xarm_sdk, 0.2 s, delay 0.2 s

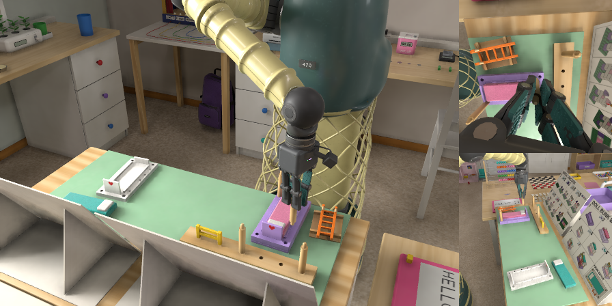R 769 189 163, 2 0 -100, 96 -27 2, 11. Camera 1536 445 774, -74 -42 -52, -49 87 -1
arm.set_servo_cartesian([769.2, 188.6, 163.2, 179.1, -0.5, 74.1])
arm.set_gripper_position(81)

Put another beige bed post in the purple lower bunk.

arm.set_servo_cartesian([644.6, 172.7, 158.8, 179.7, -0.2, 74.1])
arm.set_gripper_position(0)
